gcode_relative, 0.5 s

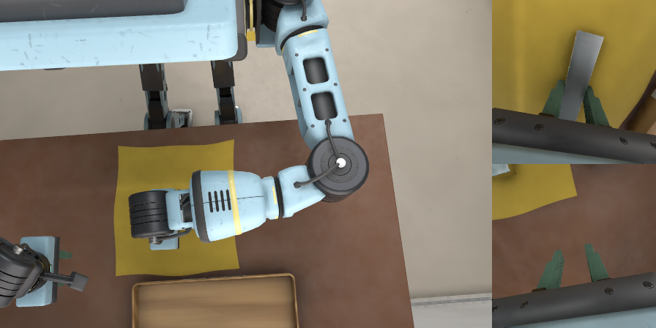R 543 -201 80, 0 0 -100, 100 -1 0, 34. L 463 2 16, 0 0 -100, 100 -1 0, 30. Base. Camera 527 155 893, -20 1 -98, 5 100 0

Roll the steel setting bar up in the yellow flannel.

T2 G91 G1 X-0.2 Y-0.2 Z-1.0 A-0.1 B-0.1 C0.3 S45.8
